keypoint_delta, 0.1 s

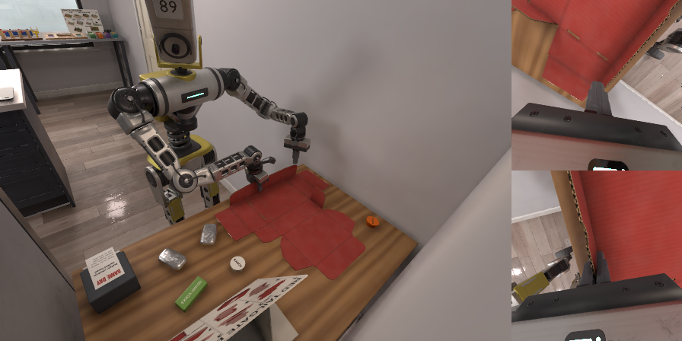R 77 738 821, 22 97 13, 62 -4 -78, 3. L 245 648 930, 10 99 -7, -86 12 50, 0. Base. Camera 1567, 5 61 79, 100 -8 0

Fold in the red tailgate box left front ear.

R500500500503500497497501504 L489510540501499516493501506 B500500500
